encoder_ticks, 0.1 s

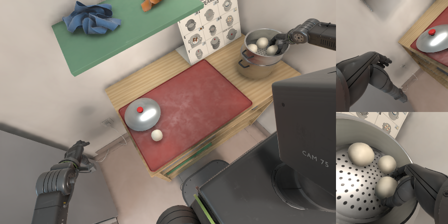R joints 99 94 -118 87 68 -38 37, 441 -618 133, 0 0 -100, 86 -50 0, 49, tips 12 6 105, 20 69 106, 5 67 106, -9 36 47, -18 35 43. L joints 122 99 -127 120 -110 47 -160, 449 405 208, 9 -1 -100, -99 14 -9, 81, tips 13 10 103, 18 -89 104, 3 -90 105, -11 -90 102, -24 -88 86. Torso joints 737. Base. Camera 133 146 793, 44 -15 -89, -53 -84 -13
3174,3112,704,3034,2819,1614,2473,49,12,6,105,20,69,106,5,67,106,-9,36,47,-18,35,43,3433,3176,609,3410,801,2588,223,81,13,10,103,18,-89,104,3,-90,105,-11,-90,102,-24,-88,86,737,0,0,2048

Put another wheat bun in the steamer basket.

3174,3113,704,3033,2822,1616,2471,52,12,4,105,20,71,106,5,69,106,-9,35,47,-18,35,43,3434,3176,609,3411,800,2588,224,81,13,10,103,18,-89,104,3,-90,105,-11,-90,102,-24,-88,86,737,0,0,2048
